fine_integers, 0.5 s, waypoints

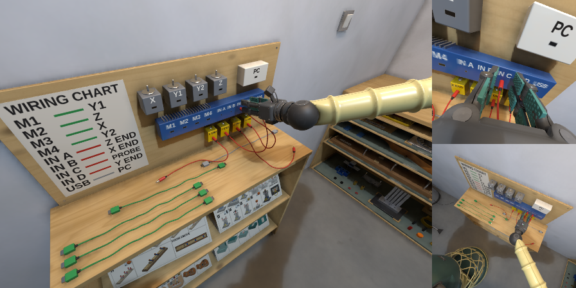R 768 -385 1022, 96 0 -29, 0 -100 0, 32. Camera 278 96 1387, 64 -42 -64, -55 -84 1
76779,-38465,102203,-25204,-37,-18701,3181

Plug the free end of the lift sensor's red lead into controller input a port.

75385,-38583,102396,-25200,-34,-18701,2380
